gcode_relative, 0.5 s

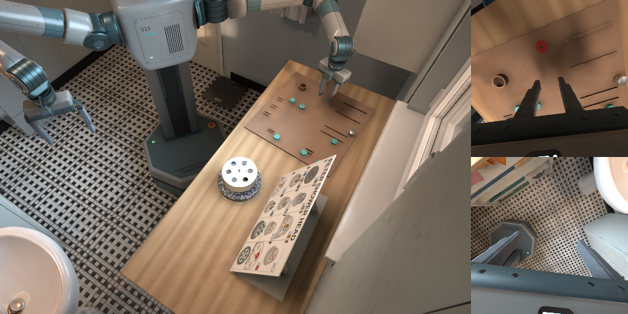R 446 -403 251, 0 0 -100, 0 -100 0, 128. L 457 611 72, 0 -1 -100, 94 34 0, 41. Base. Camera 1245 -96 1088, -52 18 -84, 35 94 -1

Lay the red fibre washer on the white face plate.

T1 G91 G1 X0.0 Y0.3 Z0.1
T2 G91 G1 X-27.7 Y57.2 Z-18.2
